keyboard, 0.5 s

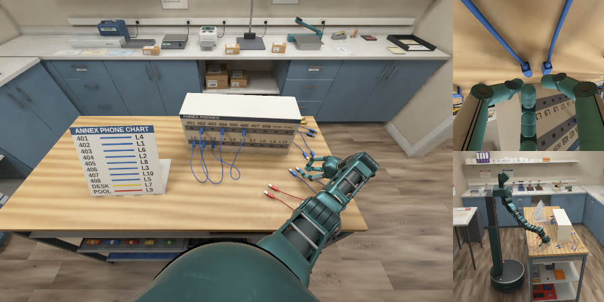R 350 644 446, -56 67 49, -81 -56 -17, 21, tips 0 -16 153, 25 15 152, 9 -5 134. Base. Head 0 50. Camera 688, 0 77 64, 100 0 0

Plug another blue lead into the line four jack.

> d3 f4 s2 q2 l2
